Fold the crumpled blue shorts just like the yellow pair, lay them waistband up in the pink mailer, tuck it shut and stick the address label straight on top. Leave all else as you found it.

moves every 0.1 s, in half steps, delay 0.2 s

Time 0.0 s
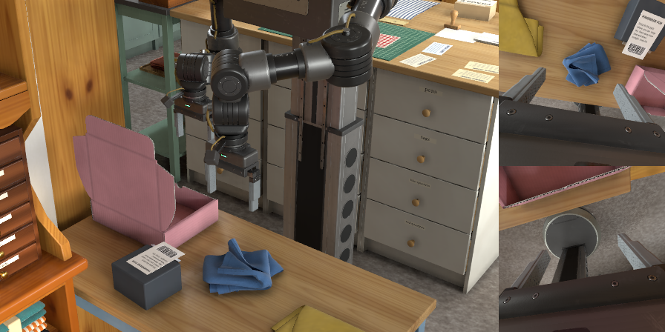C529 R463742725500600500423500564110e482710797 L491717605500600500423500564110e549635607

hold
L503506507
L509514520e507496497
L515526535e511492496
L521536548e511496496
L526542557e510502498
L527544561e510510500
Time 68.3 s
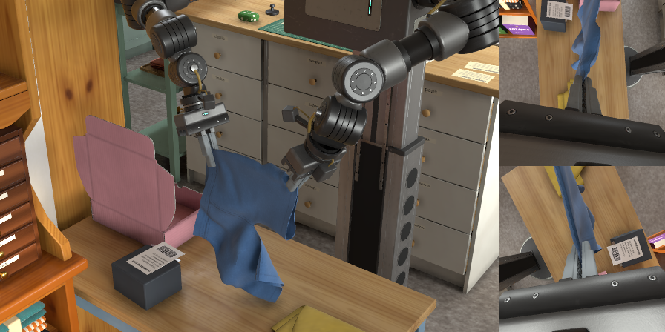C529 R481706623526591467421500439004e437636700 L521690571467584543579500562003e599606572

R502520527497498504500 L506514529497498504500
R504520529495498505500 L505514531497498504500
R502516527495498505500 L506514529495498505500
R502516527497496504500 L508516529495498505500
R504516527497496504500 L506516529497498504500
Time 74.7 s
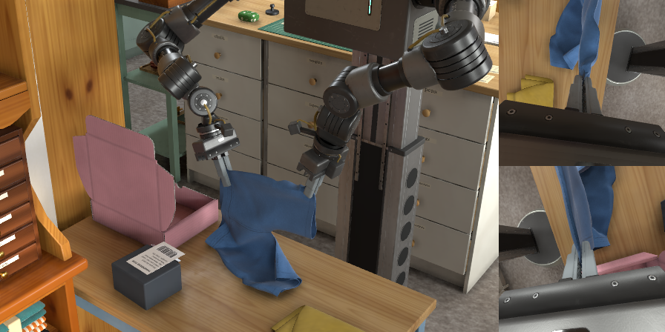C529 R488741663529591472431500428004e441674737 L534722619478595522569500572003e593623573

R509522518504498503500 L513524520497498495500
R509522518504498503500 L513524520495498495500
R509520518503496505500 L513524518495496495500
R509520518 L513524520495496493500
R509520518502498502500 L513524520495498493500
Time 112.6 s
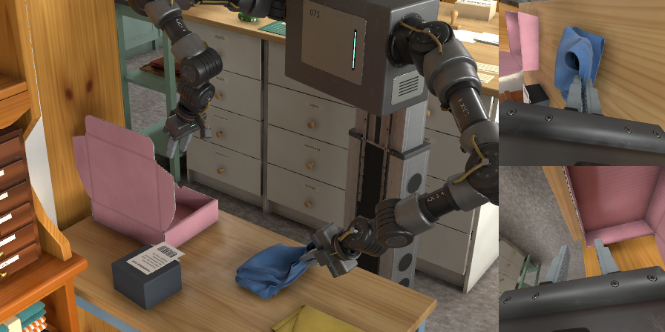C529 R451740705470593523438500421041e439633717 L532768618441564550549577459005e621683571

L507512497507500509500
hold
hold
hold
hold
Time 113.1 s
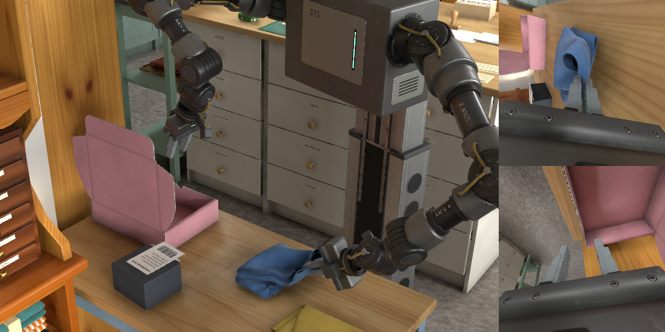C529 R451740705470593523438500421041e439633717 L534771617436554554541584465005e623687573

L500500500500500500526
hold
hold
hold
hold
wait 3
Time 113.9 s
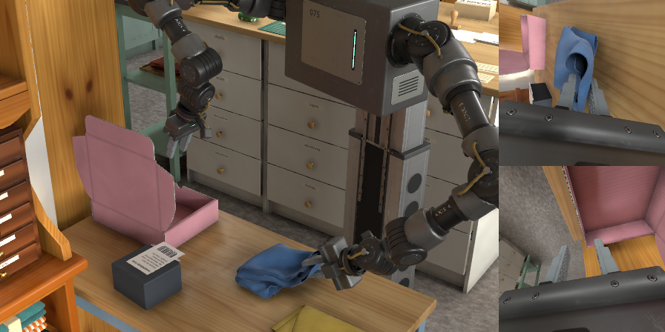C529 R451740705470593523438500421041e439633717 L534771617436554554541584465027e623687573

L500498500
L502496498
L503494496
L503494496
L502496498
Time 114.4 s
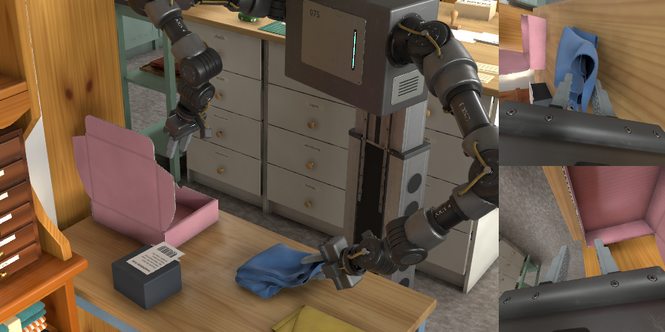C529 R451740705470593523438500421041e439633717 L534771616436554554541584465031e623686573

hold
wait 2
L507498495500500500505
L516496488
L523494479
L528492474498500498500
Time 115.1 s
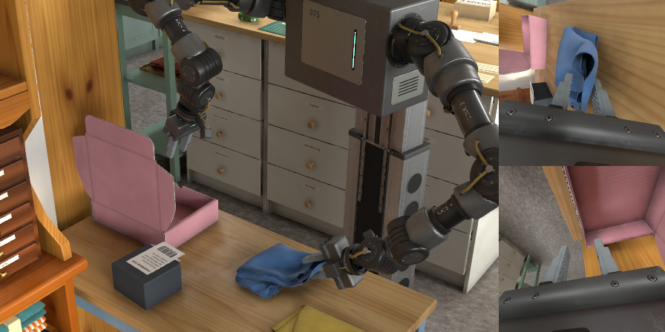C529 R451740705470593523438500421041e439633717 L535770616436554554541584465031e624686572

L526484476493500491500
L519474481488500486500e512456488
L513468482485500481500
L511466483483500479500
L499470492483500479500
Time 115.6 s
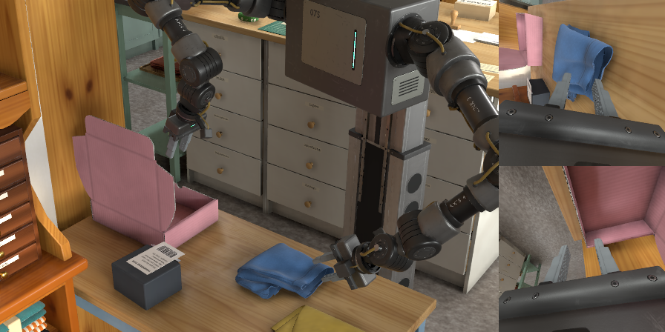C529 R451740705470593523438500421041e439633717 L541767610438558552545581463036e629679571

L488476500483500479500
L478478509483502479500
L476478513483502481500
L474476512483500481500
L476476513483500479500
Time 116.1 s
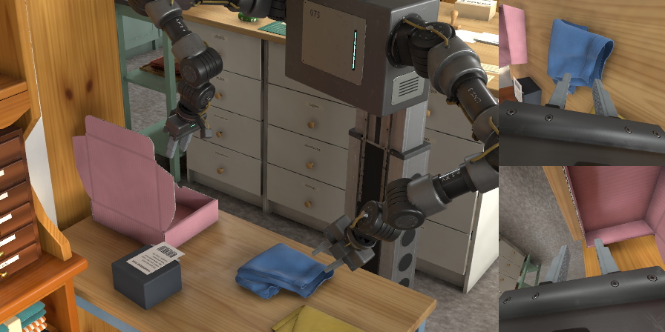C529 R451740705470593523438500421041e439633717 L540759608452577541560563450036e625671568

L474476510483500479500
L474478510483500479500
L474476510483500479500
L474476510483502479500
L474478512483502479500
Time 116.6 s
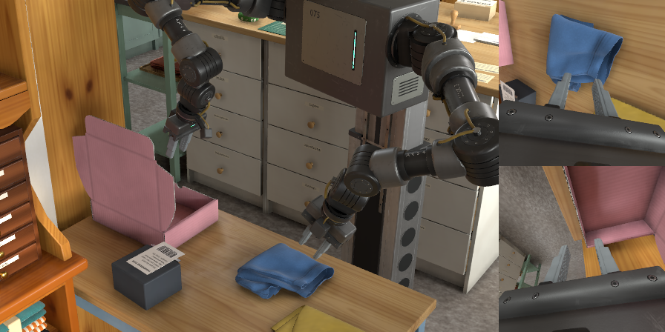C529 R451740705470593523438500421041e439633717 L534753611467590528569543442036e608667565

L474478512483500479500
L474474510483500479500
L474474510485500481500
L478480509486500484500
L487486506490500488500
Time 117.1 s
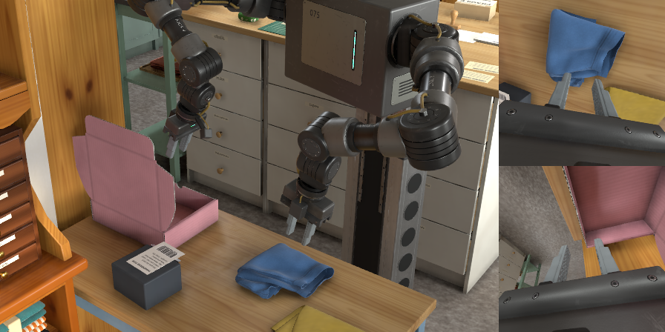C529 R451740705470593523438500421041e439633717 L527747614485598514575520437036e581659567

L493490503495500493500
hold
hold
hold
L497506506498500500519
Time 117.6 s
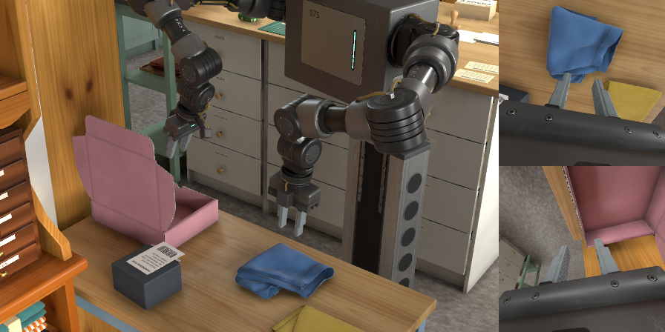C529 R451740705470593523438500421041e439633717 L523743615494600506576509436036e569654571

L490514511498500498500
L483522518497500495500e461508518
L480526523495500495500e450508525
L478528527495500495500
L478530527495498495500
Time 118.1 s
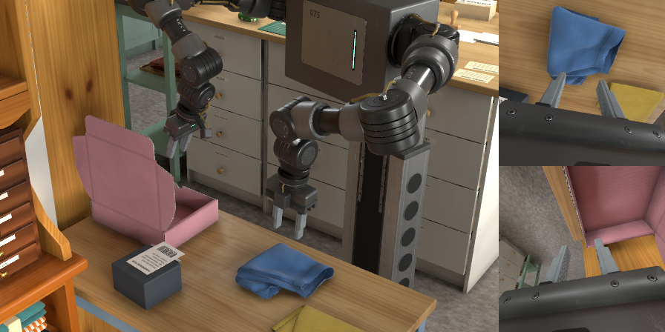C529 R451740705470593523438500421041e439633717 L522745616495600505576508436051e564655573

L478528525495498495500
L480530525495500495500e448508537
L480530527497500493500e445498540
L478528525497500495500
L478528523495498495500
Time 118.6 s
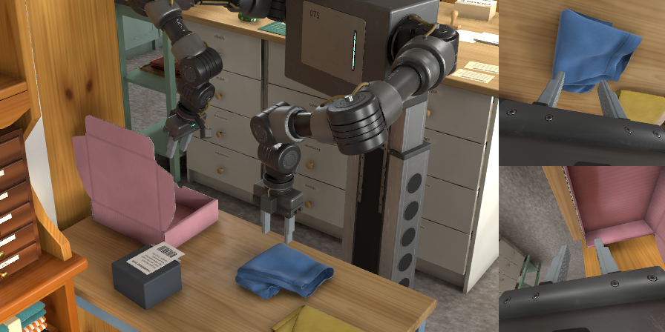C529 R451740705470593523438500421041e439633717 L516754623500600500577500436055e551659581

L481528521495498495500
L483532520495500495500
L487536516497500495500
L490540513496498497500
L495540509496498497500
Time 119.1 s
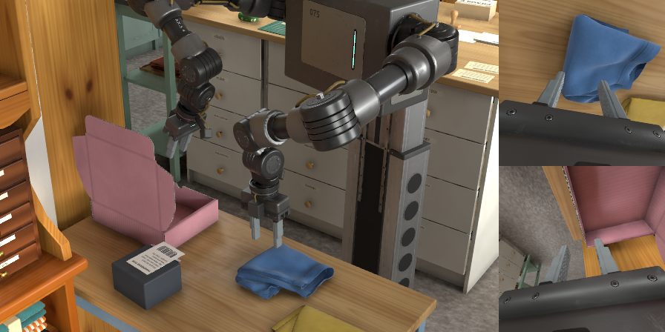C529 R451740705470593523438500421041e439633717 L510762629506600496577493437055e539663591

L497534506
L497524504
L498512502500500500500
hold
hold
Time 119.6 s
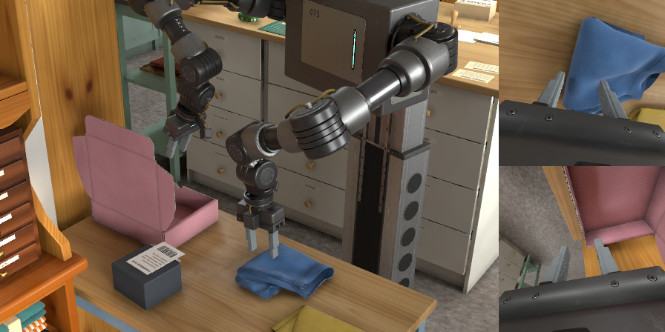C529 R451740705470593523438500421041e439633717 L509771632508600494578490438055e536670596

L500500500
L500504500
L500508500
L500510500
L500512500
L500512502
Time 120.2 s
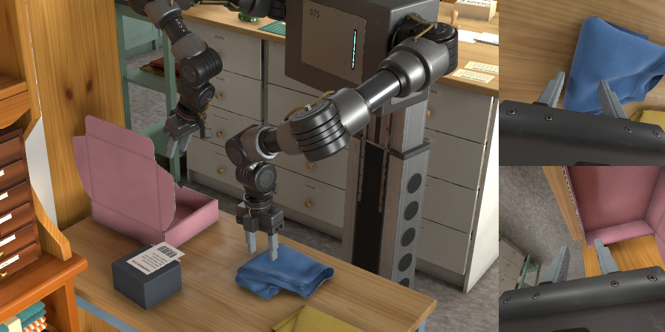C529 R451740705470593523438500421041e439633717 L508773632508600494578490438055e536671596

L500510500
L500510500
L500510500
L500510500
L500510500
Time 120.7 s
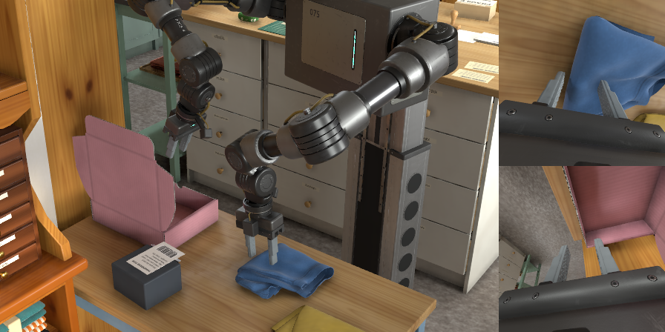C529 R451740705470593523438500421041e439633717 L508776632508600494578490438055e536673597

L500512500
L500512500
L500510500
L500510500
L500510500
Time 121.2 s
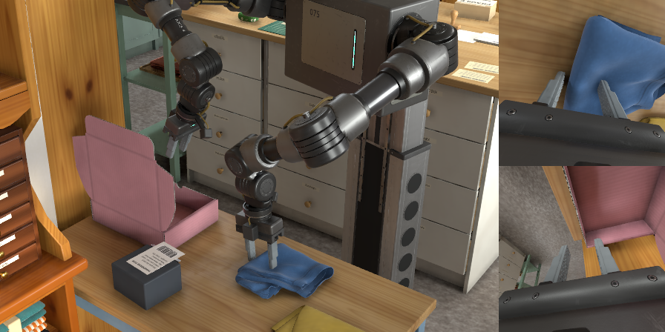C529 R451740705470593523438500421041e439633717 L508779632508599494578490438055e536676598

L500512500
L500500500
hold
hold
hold
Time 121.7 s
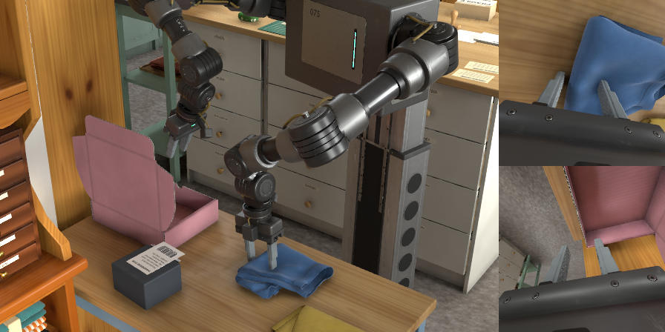C529 R451740705470593523438500421041e439633717 L508779632509599494578489438055e536676598

hold
hold
L500502500500500500497
hold
L500502500500500500497
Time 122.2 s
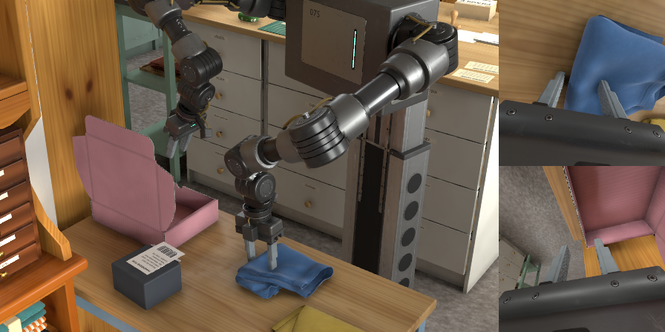C529 R451740705470593523438500421041e439633717 L508779632508599494578490438055e536676598

L500502500500500500497
L500502500502500500497
L500502502502500502497
L498502502500500502497
L498502502500500500497
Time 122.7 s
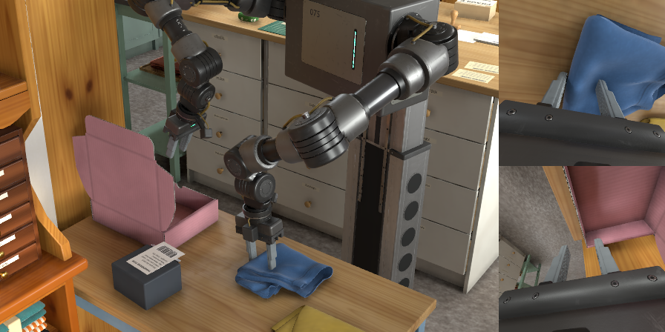C529 R451740705470593523438500421041e439633717 L508779632509599494578489438047e536676598

L500502502502500500497
L500502502502500502497
L500504500502500502497
L498504502500500500497
L498502502500500500497
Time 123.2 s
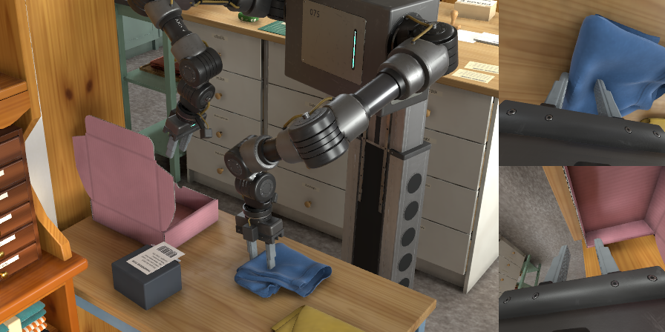C529 R451740705470593523438500421041e439633717 L508779632508599494578489438041e536676598

L498504502502500500497
L500504500502500502497
hold
L500504502500500500497
hold
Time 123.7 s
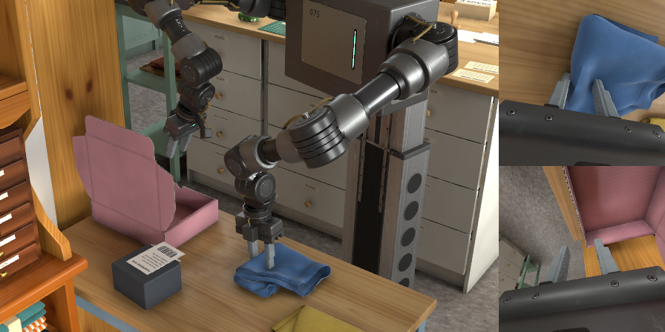C529 R451740705470593523438500421041e439633717 L508779632508599494578489438037e536676598

L498504502502500500497
hold
L500502502502500502497
hold
L498504502500500502497
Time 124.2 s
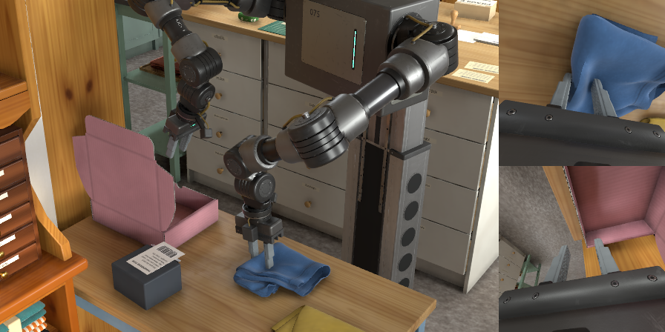C529 R451740705470593523438500421041e439633717 L508779632509599494578489438031e536676598

hold
L500504502502500500497
hold
L500504500502500500497
hold
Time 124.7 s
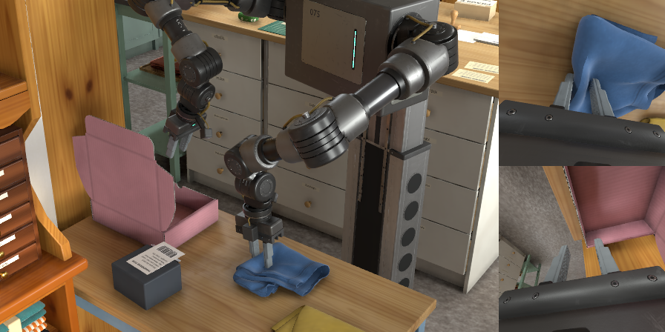C529 R451740705470593523438500421041e439633717 L508779632509599494578489438028e536676598

L500504500500500500497
hold
L500504500500500500497
hold
L500504500502500502497
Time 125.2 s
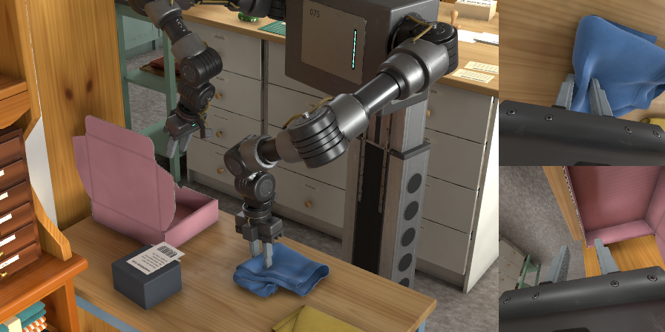C529 R451740705470593523438500421041e439633717 L508779632509599494578489438024e536676598

L500504500502500502497
L500504500500500500497
L500504500500500500497
L500504500500502500497
L500504500500502500497
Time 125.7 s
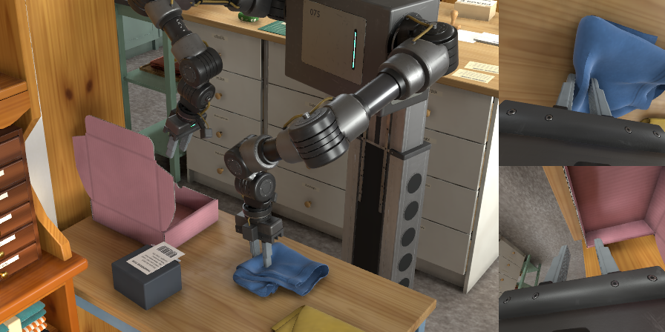C529 R451740705470593523438500421041e439633717 L508779632509599494578490438022e536676598

L502504498500500500497
L502504498500500500497
L500504500500500500497
L500504500500500500497
L502504500500500500497
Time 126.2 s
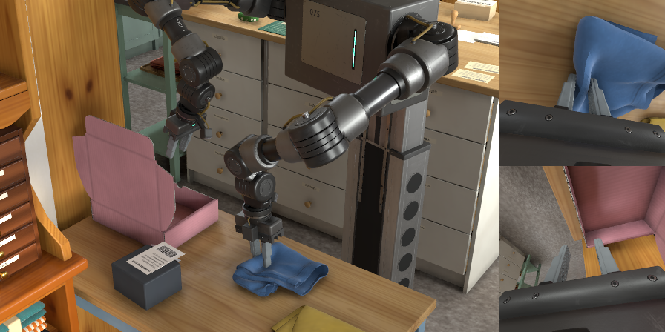C529 R451740705470593523438500421041e439633717 L508779632509599494578489438021e536676598

L502504498502500500497
L502504498502500500497
L500504498500500500497
L500504500500500500490
L502504500500500500490
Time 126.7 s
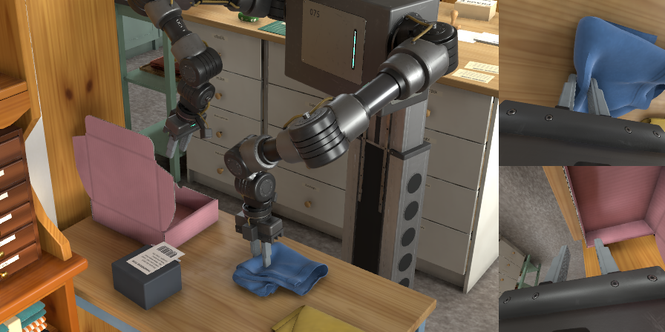C529 R451740705470593523438500421041e439633717 L508779632508599494578490438019e536676598

L502504498500500500494
L502504498500500500494
L502506498500500500495
L502506498500500500495
L502506498500500500495
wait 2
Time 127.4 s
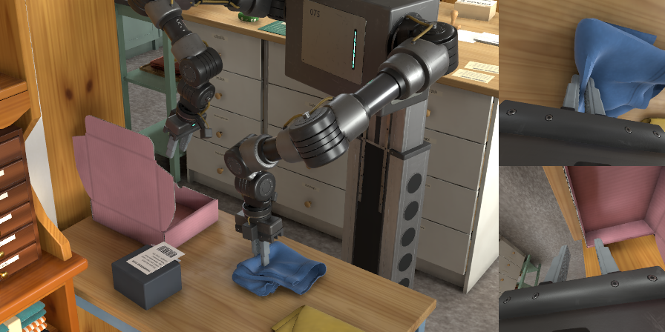C529 R451740705470593523438500421041e439633717 L508779632508599494578490438010e536676598

L503498496
L503490494
L503480492
L505470495498500500500
L507464497
L506462499
L507464497
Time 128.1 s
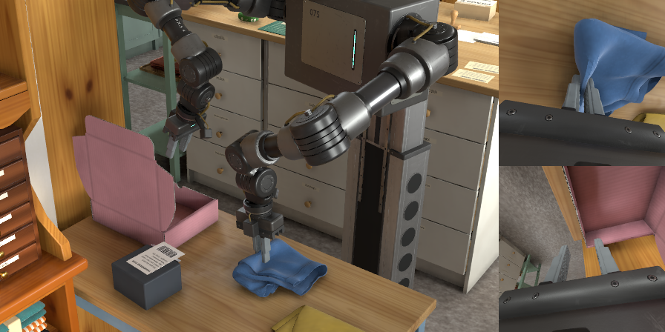C529 R451740705470593523438500421041e439633717 L509775631508599494578490438009e536673596

L509466493
L512468490
L514468490502500502500
L514468490
L514468488e511460481
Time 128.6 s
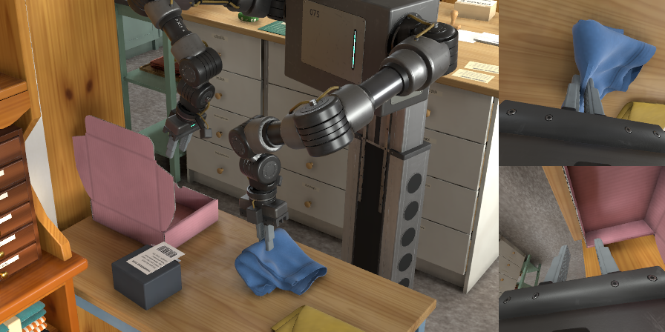C529 R451740705470593523438500421041e439633717 L511765630508599493578490438009e538667593

L514468490502500500500e504448488
L511466492
L511466492502500500500
L512468490502500502500
L512468490
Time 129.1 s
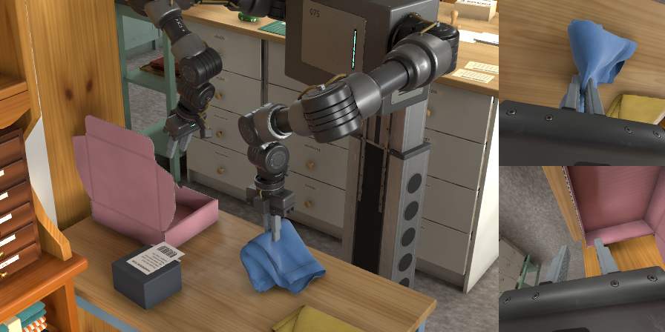C529 R451740705470593523438500421041e439633717 L514757627506600495578492438009e541657588

L512468490
L513470492502500500500
L513470492
L516470490502500502500
L520472489
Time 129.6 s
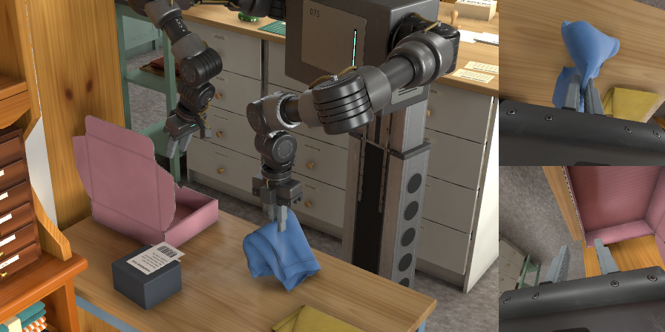C529 R451740705470593523438500421041e439633717 L518748625505600496578494438009e546651584

L520474487
L520474485502500500500
L520474487
L520472487502500502500
L520472487
